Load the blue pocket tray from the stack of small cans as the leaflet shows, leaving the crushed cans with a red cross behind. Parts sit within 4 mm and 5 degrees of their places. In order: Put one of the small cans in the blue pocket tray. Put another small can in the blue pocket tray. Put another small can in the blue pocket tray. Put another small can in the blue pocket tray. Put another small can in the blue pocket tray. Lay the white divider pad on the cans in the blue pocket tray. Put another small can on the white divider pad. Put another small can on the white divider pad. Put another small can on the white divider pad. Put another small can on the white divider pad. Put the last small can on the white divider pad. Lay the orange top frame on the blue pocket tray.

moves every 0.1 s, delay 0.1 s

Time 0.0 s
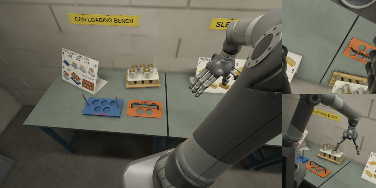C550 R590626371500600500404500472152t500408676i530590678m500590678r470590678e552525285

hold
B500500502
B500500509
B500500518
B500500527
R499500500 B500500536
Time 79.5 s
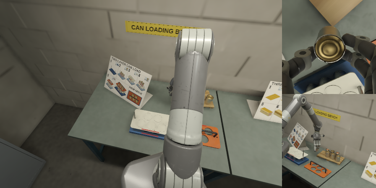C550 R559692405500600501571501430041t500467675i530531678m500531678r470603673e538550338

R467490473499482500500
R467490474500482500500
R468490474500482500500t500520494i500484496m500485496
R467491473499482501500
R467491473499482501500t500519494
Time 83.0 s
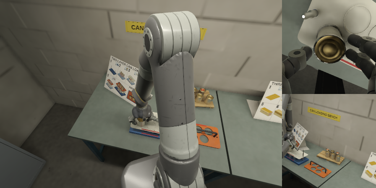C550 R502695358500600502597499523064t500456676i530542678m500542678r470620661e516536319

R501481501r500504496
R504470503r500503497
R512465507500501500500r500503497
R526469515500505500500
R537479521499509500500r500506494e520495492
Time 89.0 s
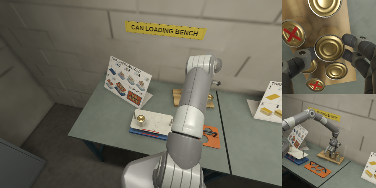C550 R616698423501600500466501406043t500466675i530531678m500532678r470609670e559582355

R491451495r500500499
R475462488500496501500
R461476482499491500500r500501499
R455487479499487500500r500494503
R455492479499483500500r500492505
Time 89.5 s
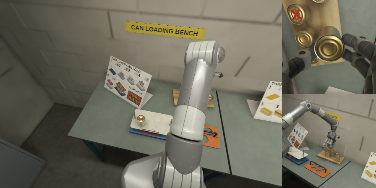C550 R603679417501600501474501403043t500466675i530531678m500532678r470607670e548562346

R457495478499482500500
R458495479499482500500e484474480
R457494480499481501500
R458494480499481501500
R458494479499482500500
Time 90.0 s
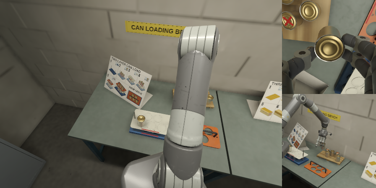C550 R580676406500600501509501400043t500466675i530531678m500532678r470599675e539547335

R457494479499482500500
R458494480499482500500
R459495480499482500500
R458495480500482500500
R458494479500482501500
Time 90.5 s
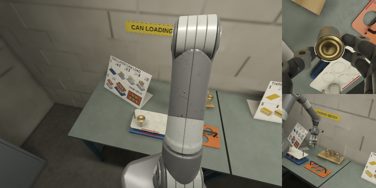C550 R557673394501600501543500410043t500466675i530531678m500532678r470599675e530537323

R458494479499482501500
R459494480499482500500e493489481
R458494480499482500500
R458494479499482500500
R457495479500482500500
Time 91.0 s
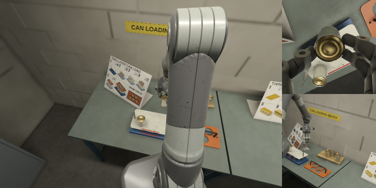C550 R533671383500600500571500430043t500466675i530531678m500532678r470599675e525531312

R456495479500483501500
R460500480499488501500
R466506483499493500500
R478511490
R490512496
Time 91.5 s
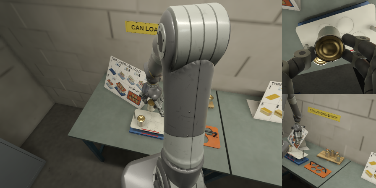C550 R513671373500600500585500448043t500466675i530531678m500532678r470599675e520529307

R498508499500500501500
hold
hold
hold
R500506500
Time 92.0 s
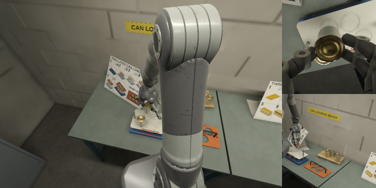C550 R511674372500600500585500448043t500466675i530531678m500532678r470599675e520530309

R500513500
R500522501500500499500
R500528501
R500530500
R500527500
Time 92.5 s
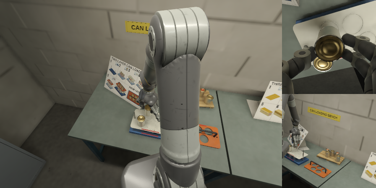C550 R511685372501600500585499448043t500466675i530531678m500532678r470599675e517535318

R500521500
R500514500t500518495i500486496m500484496
R500507499t500506499i500495499m500495499
R500502499t500499500i500501500m500501500
Rt500498500i500502500m500502500
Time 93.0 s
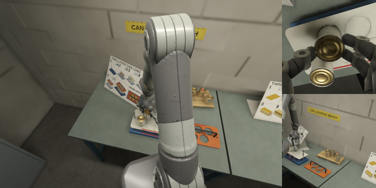C550 R511694372501600500585500448044t500465675i530532678m500533678r470599675e516539324

Rt500497500i500503500m500503500
Rt500496500i500504500m500504500
Rt500491500i500510500m500508500r500512492
Rt500492500i500508500r500514491
Rt500495500r500515490
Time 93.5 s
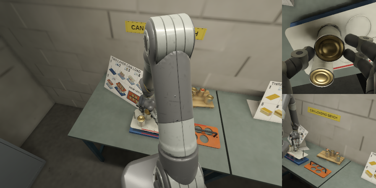C550 R511694372500600500585500448060t500458675i530541678m500541678r470607670e516539324

Rr500516489
R500496500r500512491
R500489500r500509493e504494492
R504479502e507490486
R509471504e509487481
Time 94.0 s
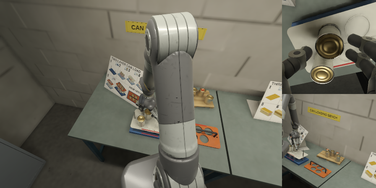C550 R512689373501600500585500448063t500456675i530542678m500542678r470624658e518536320

R521474511500499500500e513491487
R536486519500497500500r500500499e518499500
R545496524499495500500e521505511
R548500525499493500500r500501499
R547502525500493500500r500505496
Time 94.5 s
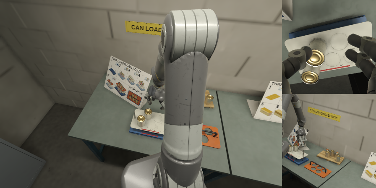C550 R531682382500600500589500454063t500456675i530542678m500542678r470621661e527536320

R546502524501493500500r500505496
R547502524500493500500r500503497
R548502525500493500500
R547502525501492500500
R547502524501492499500r500503497
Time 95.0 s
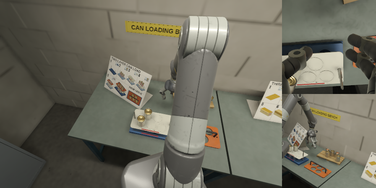C550 R556683396500600500595500468063t500456675i530542678m500542678r470622659e540543329

R547502524500493499500e526517514
R547502525500493500500
R547502525501493500500
R547502524501493500500
R545506524501493500500
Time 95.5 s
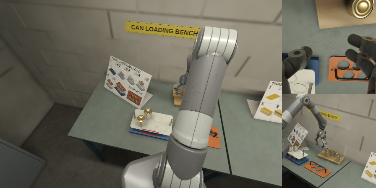C550 R582684410500600500598500481063t500456675i530542678m500542678r470623659e554553338

R545511524500494500500
R539522520500495500500
R529535515
R516531509501499499500r500503497
R506515503
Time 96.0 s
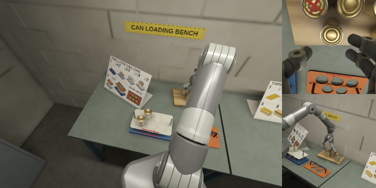C550 R601697419499600499599501489063t500456675i530542678m500542678r470623659e565571346

R500502500
hold
hold
hold
hold
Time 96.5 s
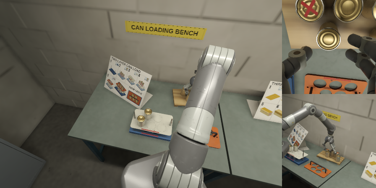C550 R601697419500600500599500489063t500456675i530542678m500542678r470622659e565571347

R499500500
hold
hold
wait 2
R500505500
R500512500
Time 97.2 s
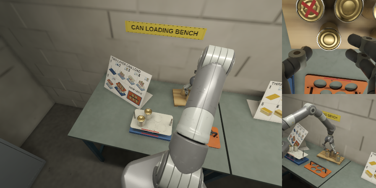C550 R601697420500600500599500489063t500456675i530542678m500542678r470622659e565572347

R500519500
R500522501501500500500t500502500i500497500m500497500r500502498
R500519500t500505500i500496500m500496500r500501499e507510503
R500512500t500503500i500497500m500497500r500503497
R500506500t500510500i500490500m500490500r500503497
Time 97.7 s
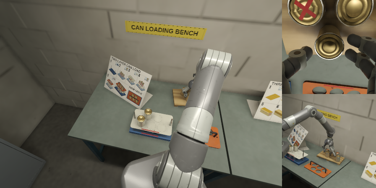C550 R601707419500600500599500489058t500458675i530540678m500540678r470621660e568577349

R499503500t500504500i500496500m500496500r500503497
Rt500513497i500490498m500490498r500499500
Rt500504500i500495500m500495500r500504496
Rt500500501i500499500m500499500
Rt500508499i500494499m500493499r500505496
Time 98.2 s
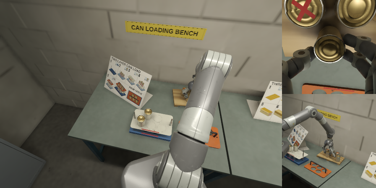C550 R601709420500600500599500489045t500465675i530533678m500533678r470618663e568578349

Rt500518495i500487496m500486496r500500499
Rt500525492i500482495m500481495r500495504
R500496500t500523492m500482495r500492506
R500489500t500524492i500481495m500480495r500492506
R497480497m500481495r500492506
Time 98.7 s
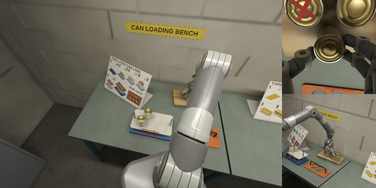C550 R601708419500600500599500489041t500467675i530531677m500532678r470615665e567577349

R490472492500499500500t500523493r500492505
R480470484500497500500t500522493r500492505
R469475475500493500500
R462481470499489500500t500521493i500482495m500482495r500494503
R460484468499487500500i500483495
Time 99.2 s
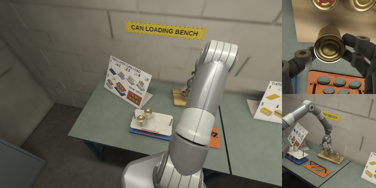C550 R590695411500600501600500496041t500467675i530531677m500531678r470604672e560559340

R460485468499486501500m500483495r500496502
R461485468499486501500r500496502e487472476
R461485468499486500500r500496502e487474475
R461485468499486500500e485475475
R460485468499485501500
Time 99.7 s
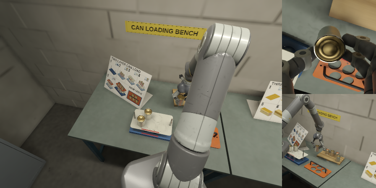C550 R568686394500600501597500523041t500467675i530531677m500532678r470598675e551543327

R460485469499485501500r500498501
R460485468499486500500
R460485468499486500500
R460486468499486501500
R461486469499486501500
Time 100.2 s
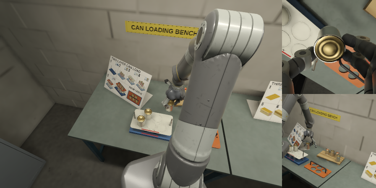C550 R547678376500600501587500549041t500467675i530531677m500532678r470596676e541532312

R461485469499486501500
R460485468499487501500
R462489470500489500500
R468496474500493500500
R477504482499497501500
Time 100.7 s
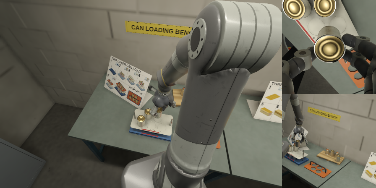C550 R526672359500600501573499568041t500467675i530531677m500532678r470596676e532525297

R488510491
R496510498
R499505499
hold
hold
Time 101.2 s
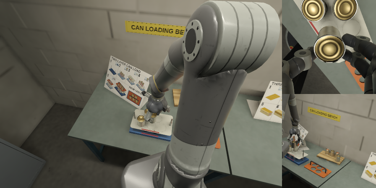C550 R521675355499600500573501569041t500467675i530531677m500532678r470596676e532526299

hold
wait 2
R500499500
hold
hold
R501505500
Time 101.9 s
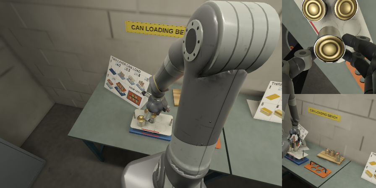C550 R521675355499600500573501569041t500467675i530531677m500532678r470596676e532526299

R501513500
R500522500501499500500
R500528500
R500530499
R500528500
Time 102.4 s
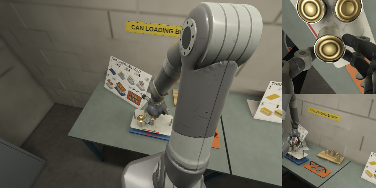C550 R521686355499600500572500569041t500467675i530531677m500532678r470596676e532531311

R501521500e500511521
R500514500t500516496i500487497m500487497e500507513
R500507499t500505499i500496499m500495499e499504506
Rt500499500i500501500m500501500e499501502
R500500500t500498500i500502500m500502500
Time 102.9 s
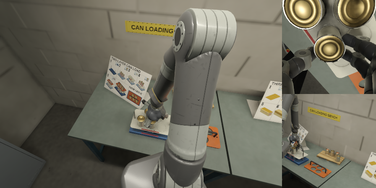C550 R521695355499600501572500569042t500466675i530532678m500532678r470596676e532534318

Rt500497500i500503500m500503500
R500500500t500496500i500504500m500504500
Rt500490500i500509500m500509500r500514492
Rr500520488
Rt500494500r500522486
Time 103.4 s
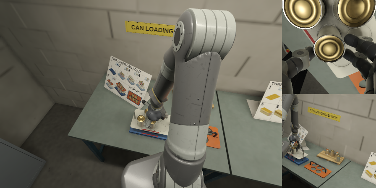C550 R521695355499600501572500569056t500460675i530539678m500539678r470602673e532534318

Rr500516489
R500495500r500510492
R500488500r500506495
R503480502
R508472506r500502498
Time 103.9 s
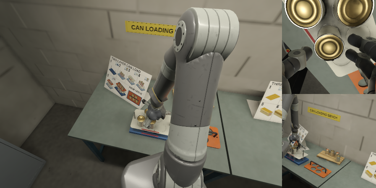C550 R521691355499600501572500570063t500456675i530542678m500542678r470623659e533532313

R518476516r500501499
R530487527
R537497533
R539502535500499500500
R539504534e523513519
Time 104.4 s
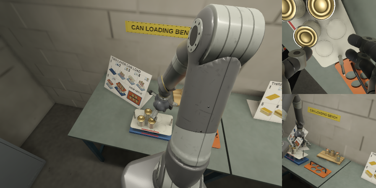C550 R535683367499600501572500570063t500456675i530542678m500542678r470624657e541532313

R539504533500499499500
R539504534
R539504534500499499500
R539503534
R539503534501498500500
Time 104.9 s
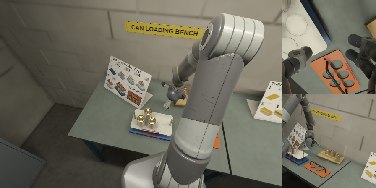C550 R556685386500600500570500571063t500456675i530542678m500542678r470624657e553541324

R539504534
R539504534
R538504534500499499500e521523516
R538504533
R539504533501499500500
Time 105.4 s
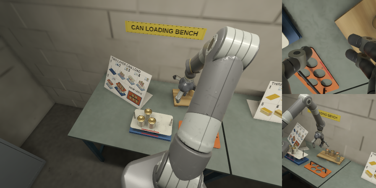C550 R578688405499600499568501573063t500456675i530542678m500542678r470624657e564554334

R539503534
R538503534501499499500
R538504534501498499500
R539504534
R539504533
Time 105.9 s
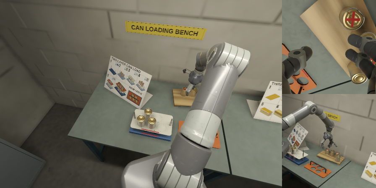C550 R599690424499600500566501575063t500456675i530542678m500542678r470624657e573573344

R534508529
R527514525501499499500
R517516517
R509514508
R503508502
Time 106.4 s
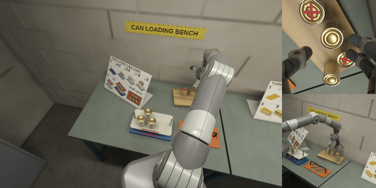C550 R614696436499600500566501575063t500456675i530542678m500542678r470624657e576594351

R500503500
hold
R500500501500500500500
hold
hold
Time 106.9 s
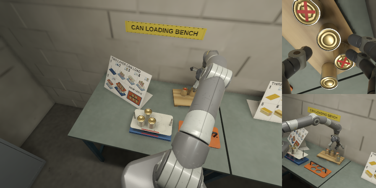C550 R614697437500600500566500575063t500456675i530542678m500542678r470624657e576595352

R500505499
R500511499
R500519499
R499523500t500502500i500497500m500497500
R499520500t500506500i500496500m500496500r500498501
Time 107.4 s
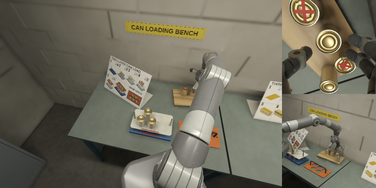C550 R614704436499600500566500575063t500456675i530542678m500542678r470624657e577599352

R500512500t500503500i500497500m500497500r500500499
R500506500t500510500i500490500m500490500r500501499
Rt500504500i500496500m500496500r500501500
R500501500t500513497i500490498m500490498r500498503
Rt500499500i500496500m500495500r500500501
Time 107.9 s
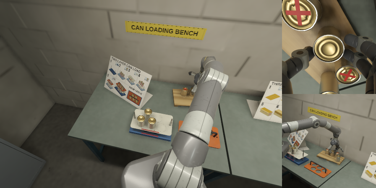C550 R614709436500600500566500575048t500463676i530534678m500535678r470625657e577602353

Rm500500501
Rt500507499i500495499m500495499r500499500
R499499500t500519496i500489498m500488497r500494505
R499493500t500527492i500483495m500481494r500492506
R500484500t500524492r500492506
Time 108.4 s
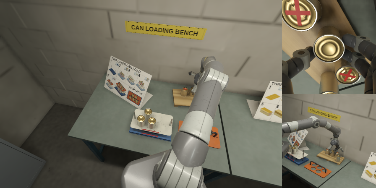C550 R614708436500600500566500575043t500466675i530532678m500532678r470621660e577601353

R500471500t500524492i500480494m500481495r500492506
R499461499t500522493r500492505
R497454498m500482495r500492505e499471491
R493452495t500521494i500481495r500492505
R484462485500499500500t500520494i500482495m500483496r500492505
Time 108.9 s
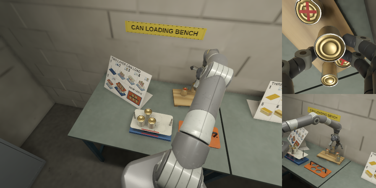C550 R613689436500600501566500575040t500468675i530532678m500531677r470608669e576586349

R472475476499497500500m500484496r500492504
R464485470499495500500t500519494i500483495r500491504
R461490468499493500500m500485496r500492504
R460492466499491501500
R459492466500491501500t500518495i500484496
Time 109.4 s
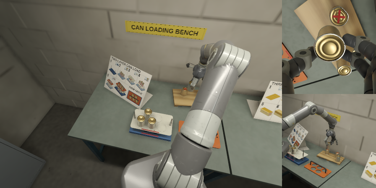C550 R596679422501600500559499581040t500467675i530532678m500531678r470596675e569560337

R459493466500491501500
R458493466499491501500m500486497e487471478
R459493467499491500500e487474479
R459493467499491500500
R458493466499491501500
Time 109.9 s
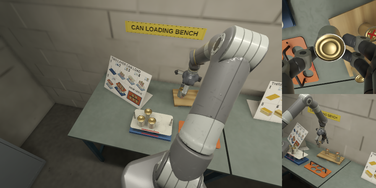C550 R574676403501600501544499590040t500467675i530532678m500531678r470595676e560544324

R458492466499491501500t500517495i500485496m500487496
R460492466499491501500
R460493467499491501500t500516495m500487497
R459493467499492500500
R459494467499492500500
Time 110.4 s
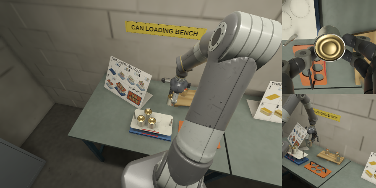C550 R551672385500600501528499596040t500467675i530532678m500531678r470595676e549533312

R461502469499494501500
R466514472499496501500
R479514482
R492506493
hold
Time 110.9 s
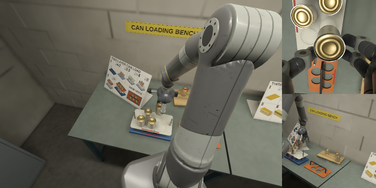C550 R534675371500600500520500598040t500467675i530532678m500531678r470594676e543530308

hold
R501505500
R501513500501500501500
R501522499
R501528499502500501500e509512519
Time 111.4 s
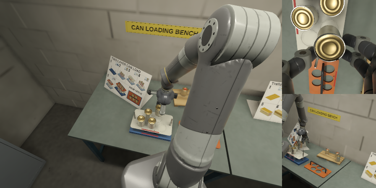C550 R535679371499600501520500598040t500467675i530532678m500531678r470594676e544532312

R501529500
R501527500
R500520500
R500514499t500512497i500489497m500491498
R500507499t500504499i500496499m500497499
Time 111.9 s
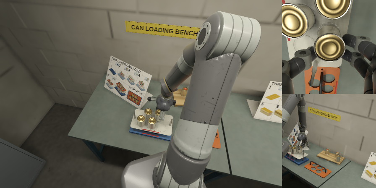C550 R535693371498600502520499598040t500467675i530532678m500531678r470594676e547538322

R500502499t500499500i500501500m500501500
R500500500t500498500i500502500m500502500
Rt500497500i500503500m500503500
Rt500496500i500504500m500504500
Rt500490500i500509500m500510500r500514493
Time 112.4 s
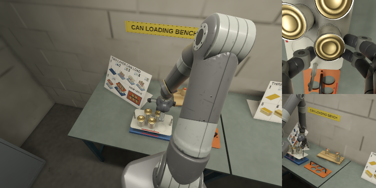C550 R535695370498600502520498598047t500464676i530535678m500534678r470594676e546539323

Ri500507500r500520489
Rm500506500r500522486
Rt500497500r500516489
R500496500r500512491
R500490500
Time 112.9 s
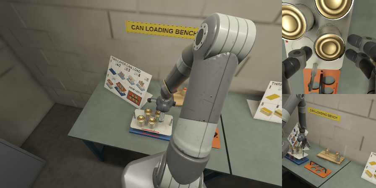C550 R535694370498600502520498598063t500456676i530542678m500542678r470621660e546538322

R503481501r500504497
R509472503
R520474509
R535486516499502500500r500502498
R546497520499504500500r500502498
